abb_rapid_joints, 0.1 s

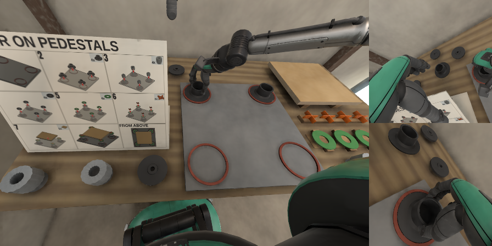R joints -34 125 38 114 74 -37 50, 573 -211 37, 0 1 -100, 97 26 0, 51, tips 15 13 124, 24 79 126, 6 80 125, -10 43 56, -22 42 51. L joints 120 6 -61 90 64 -115 73, 492 -72 317, 0 0 -100, -100 0 0, 96, tips 15 12 123, 21 -106 124, 4 -106 125, -13 -107 122, -28 -104 102. Torso joints 134. Base. Head -16 41. Camera 197 -23 376, 52 -21 -83, -26 -96 7
T_ROB_R: MoveAbsJ [-34.1,125.0,38.0,113.7,74.1,-36.9,50.0], vmax, fine, tool0;
T_ROB_R: g_MoveTo 51.1;
T_ROB_R: Set_thumb [14.9,13.4,124.4];
T_ROB_R: Set_index [23.9,79.4,125.5];
T_ROB_R: Set_middle [5.9,79.8,125.2];
T_ROB_R: Set_ring [-10.4,42.7,56.1];
T_ROB_R: Set_little [-21.8,41.7,50.5];
T_ROB_L: MoveAbsJ [119.6,5.7,-60.6,90.3,64.3,-114.8,72.7], vmax, fine, tool0;
T_ROB_L: g_MoveTo 96.0;
T_ROB_L: Set_thumb [15.1,12.0,123.1];
T_ROB_L: Set_index [21.1,-105.7,124.2];
T_ROB_L: Set_middle [4.0,-106.2,125.3];
T_ROB_L: Set_ring [-12.5,-106.9,121.6];
T_ROB_L: Set_little [-28.1,-104.4,102.2];
Set_torso [134.1];
Set_base [0.0,0.0,0.0];
Set_head [-15.8,40.9];

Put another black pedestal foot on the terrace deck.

T_ROB_R: MoveAbsJ [-34.3,125.0,37.9,113.8,73.6,-36.7,50.5], vmax, fine, tool0;
T_ROB_R: g_MoveTo 36.2;
T_ROB_R: Set_thumb [17.8,47.6,116.3];
T_ROB_R: Set_index [21.9,62.6,122.8];
T_ROB_R: Set_middle [5.4,63.8,121.2];
T_ROB_R: Set_ring [-10.2,42.6,56.0];
T_ROB_R: Set_little [-21.2,41.3,50.8];
